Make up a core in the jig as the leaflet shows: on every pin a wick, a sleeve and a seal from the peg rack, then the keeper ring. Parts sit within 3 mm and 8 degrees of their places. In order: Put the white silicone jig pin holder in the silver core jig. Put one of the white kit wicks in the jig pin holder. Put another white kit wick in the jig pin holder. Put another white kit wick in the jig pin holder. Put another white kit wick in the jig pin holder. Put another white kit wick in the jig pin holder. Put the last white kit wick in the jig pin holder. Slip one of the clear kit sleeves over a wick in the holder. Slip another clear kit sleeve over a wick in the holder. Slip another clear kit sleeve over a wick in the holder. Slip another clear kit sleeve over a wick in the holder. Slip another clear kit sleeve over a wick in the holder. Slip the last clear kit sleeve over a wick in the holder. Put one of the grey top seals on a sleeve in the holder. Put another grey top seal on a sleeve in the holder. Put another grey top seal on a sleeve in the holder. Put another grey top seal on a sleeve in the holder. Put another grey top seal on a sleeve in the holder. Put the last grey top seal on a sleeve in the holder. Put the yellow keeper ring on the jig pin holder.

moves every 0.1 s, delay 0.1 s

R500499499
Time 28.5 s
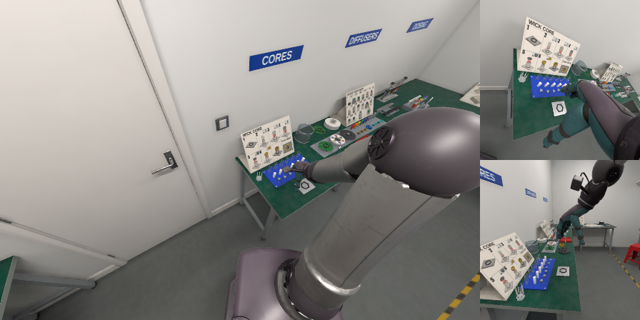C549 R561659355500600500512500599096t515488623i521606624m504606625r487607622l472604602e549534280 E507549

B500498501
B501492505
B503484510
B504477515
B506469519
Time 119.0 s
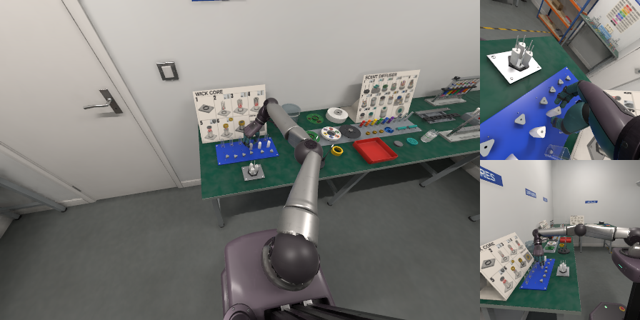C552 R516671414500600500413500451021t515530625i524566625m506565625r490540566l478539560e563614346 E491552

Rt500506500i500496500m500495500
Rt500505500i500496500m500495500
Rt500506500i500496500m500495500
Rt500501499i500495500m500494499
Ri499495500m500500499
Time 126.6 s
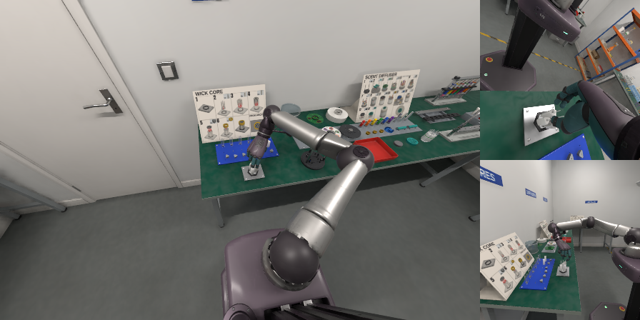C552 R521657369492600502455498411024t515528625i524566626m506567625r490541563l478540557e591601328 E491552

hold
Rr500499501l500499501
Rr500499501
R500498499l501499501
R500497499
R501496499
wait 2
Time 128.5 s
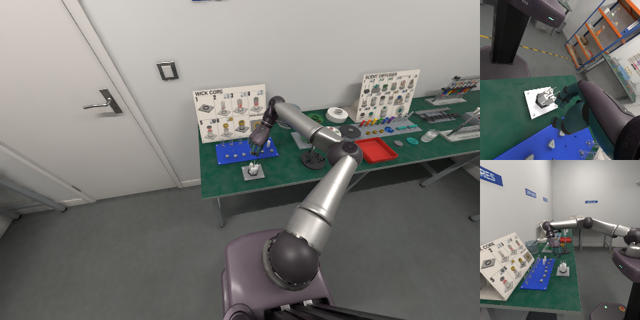C552 R524655389494600501434497425026t515526625i524567626m506567625r490540566l479539560e583602335 E491552

R510504549499525497500e479508515
R510507551499525497500e474510517
R510510550500524497500e472511518
R509514543500524497500
R508518534500523497500
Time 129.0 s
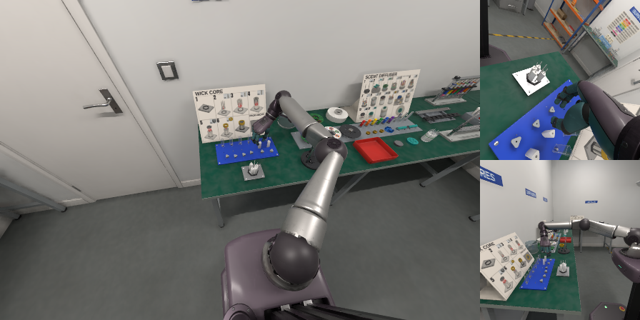C552 R528657409498600500413498452026t515526625i524567626m506567625r490540566l479539560e574606341 E491552

R505522522500517498500
R502525512500510499500
R500524505
R500522501
R500516499
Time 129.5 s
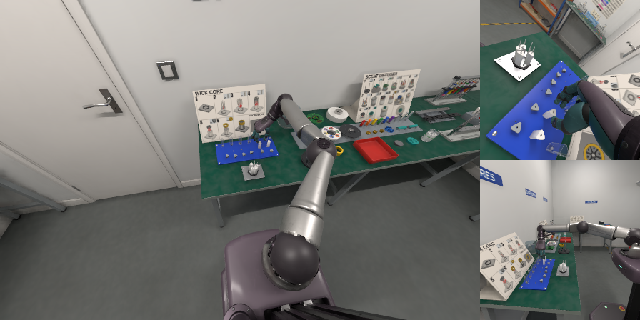C552 R530666416500600500405500468026t515526625i524567626m506567625r490540566l479539560e571610343 E491552

R500510499
R499505498
R499503498
hold
hold
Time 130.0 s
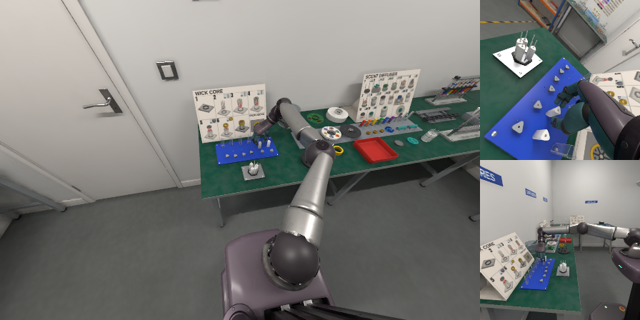C552 R530670416500600500405500468026t515526625i524567626m506567625r490540566l479539560e572611343 E491552

hold
Rt500506500i500494500m500495500
hold
Rt500506500i500494500m500495500
Rt500505500i500494500m500495500
Rt500505500i500494500m500495500
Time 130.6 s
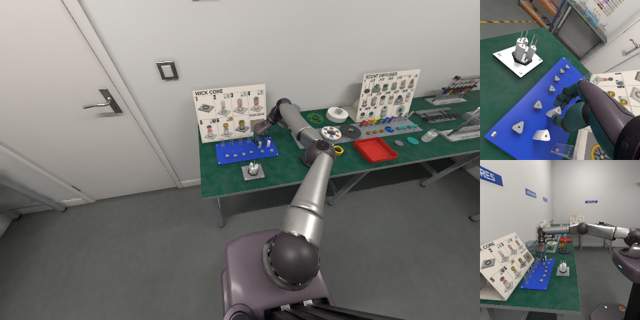C552 R530670416500600500405500468014t515533625i524561626m506562625r490540566l479539560e572611343 E491552

Rt500505500i500494500m500495500
Rt500500499i500493500m500497500
Rt500503499i499495499m500499499
Rt501507498i499497498m500498499r500500499l500500499
Ri499499498r500500497l500500498
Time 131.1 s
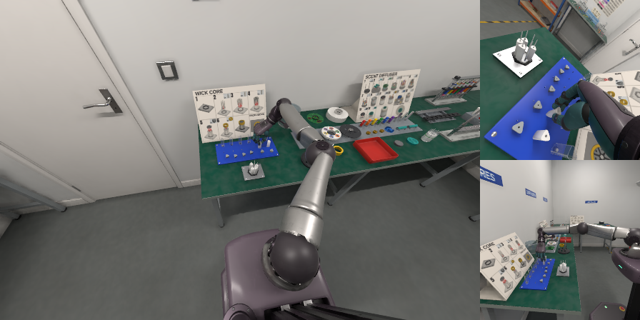C552 R530670416500600500405500468007t514534625i524554626m506557625r490540566l479539560e572611343 E491552

Rl500500497
Rr500500497
hold
Rm500497499r500501498l500501499
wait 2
R500494499
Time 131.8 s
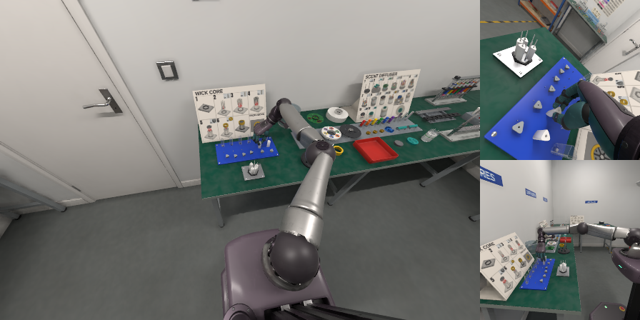C552 R530670416500600500405500468006t515536624i524556625m507558625r490541561l478540556e572611343 E491552

R500489499
R499482499
R499477498
R499474497
R499473495
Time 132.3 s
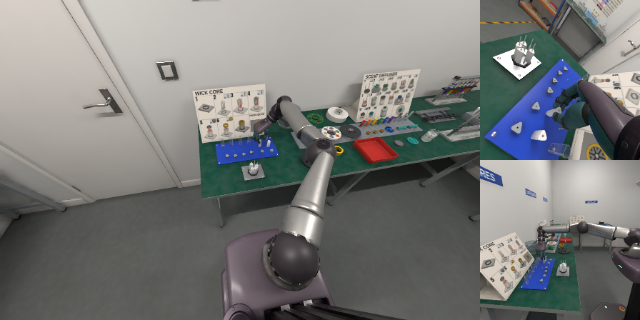C552 R529664416500600500405500468006t515536624i524556625m507557625r490541561l478540556e572608342 E491552

R497472489500496500500
R494469481500491500500e507486494
R490468470500485501500e511485492
R487468462501481501500e513484490
R486472456501477501500e514484489
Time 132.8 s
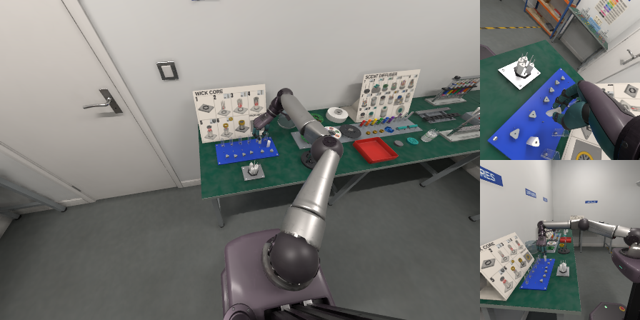C552 R527653410500600500409500459005t515536624i524556625m507557625r490541561l478540556e576602339 E491552

R485477454501476500500e512486490
R485484454500475500500
R485491454500475501500
R484496453500475501500
R483499451500475501500
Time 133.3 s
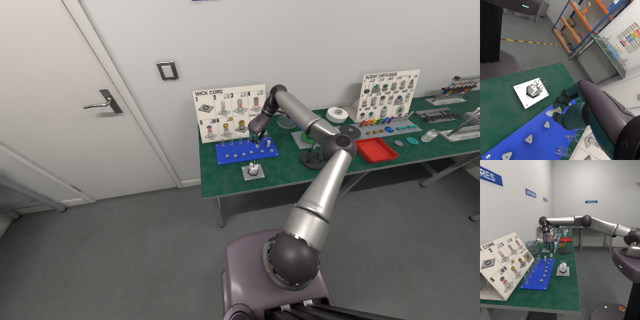C552 R521646393499600502427500431005t515536624i524556625m507557625r490541561l478540556e581597335 E491552

R483500450500475501500e507498495
R483501452500475501500e505500496
R485501459500478501500e502501499
R488502468500481500500e499501501
R493504480500488500500
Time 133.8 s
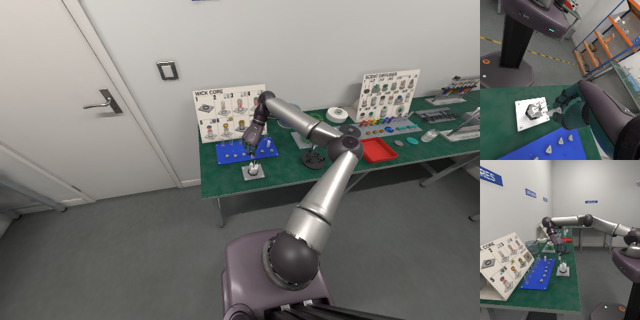C552 R514646375497600502454500411005t515536624i524556625m507557625r490541561l478540556e583596334 E491552

R496506489
R499506496
R500505498t500504499m499497498
R500503498
R499501498
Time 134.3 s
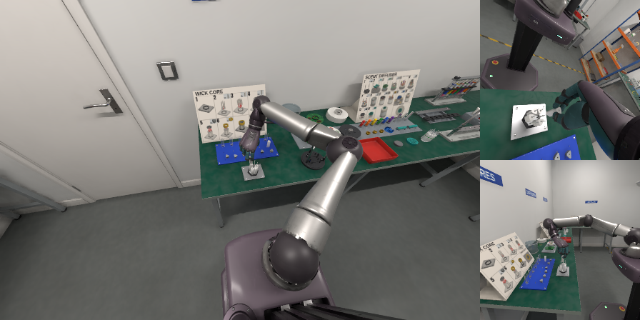C552 R513649371497600502461500408005t515536624i524556625m506557625r490541561l478540556e583597334 E491552

hold
hold
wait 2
R500500499501500499500
R500500500502501496500
R500500500503501495500
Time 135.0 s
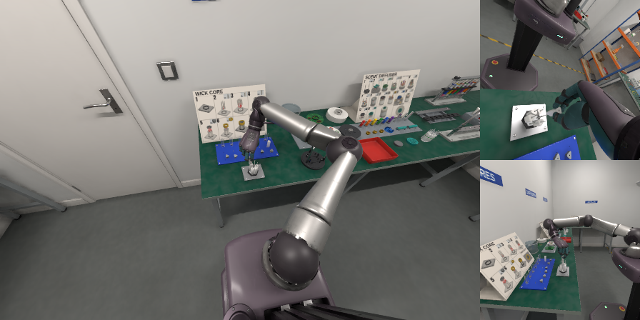C552 R513649371498600502461501408005t515536624i524556625m506556624r490541561l478540556e582597334 E491552

R500501500
hold
R500503500
R500503500
R500504499
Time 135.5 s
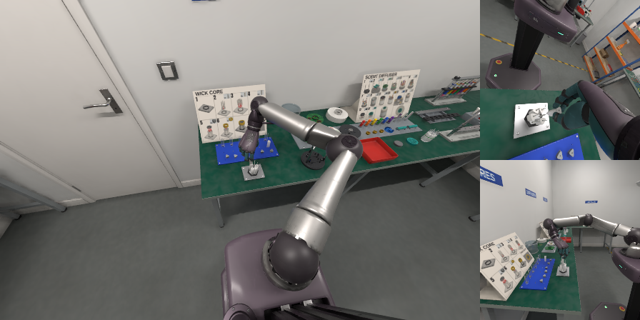C552 R513650371502600504460505408005t515536624i524556625m506556624r490541561l478540556e582596334 E491552

R500504499
R500505499
R500506499m500499500
R501506499
R501506499
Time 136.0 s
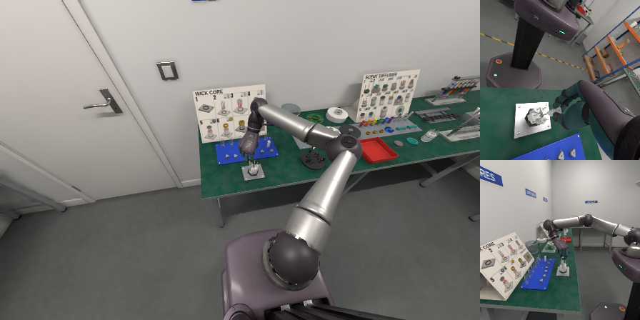C552 R513652371502600504460505408005t515536624i524556625m506557625r490541561l478540556e582597334 E491552

R500506499
R500507499
R500507499
R500507499
R500506499
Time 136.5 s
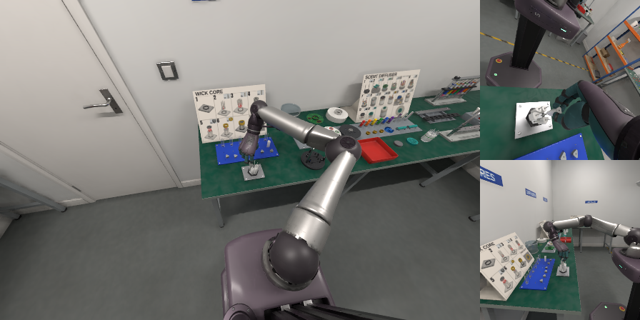C552 R513655371502600504460504408005t515536624i524556625m506557625r490541561l478540556e582598335 E491552

R500505499
hold
hold
hold
hold
